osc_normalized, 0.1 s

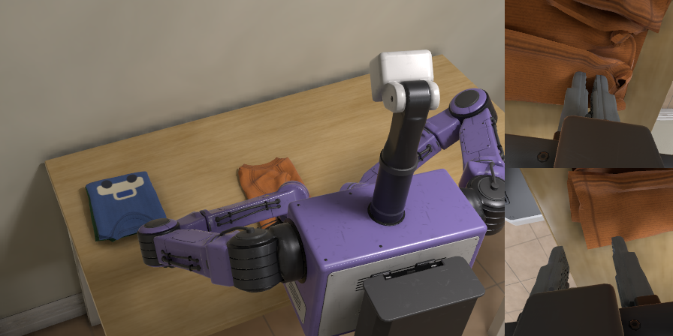R 285 -75 47, 3 0 -100, 100 0 3, 45. L 328 58 21, -10 0 -100, -100 0 10, 8. Base. Camera -710 537 1466, 67 -24 -70, -31 -95 3

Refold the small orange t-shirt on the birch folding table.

[0.000, 0.000, 0.000, 0.000, 0.000, 0.000, 0.04, -0.010, 0.000, 0.001, 0.000, 0.023, -0.001, 0.74, 0.000, 0.000, 0.000]
